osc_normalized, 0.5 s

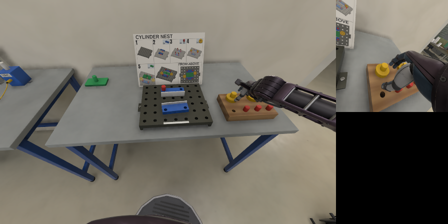R 618 -224 129, 27 20 -94, 89 -42 16, 50, tips 12 8 105, 20 70 105, 6 71 105, -8 34 55, -18 33 50. Base. Camera 127 13 518, 63 13 -76, 20 -98 0

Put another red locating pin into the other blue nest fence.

[-0.047, -0.365, -0.108, 0.007, -0.002, -0.070, -0.24, 0.000, 0.000, 0.000, 0.000, 0.000, 0.000, 0.000, 0.000, 0.000, 0.000, 0.000, 0.000, 0.000, 0.000, 0.000, 0.000, 0.000, 0.000]
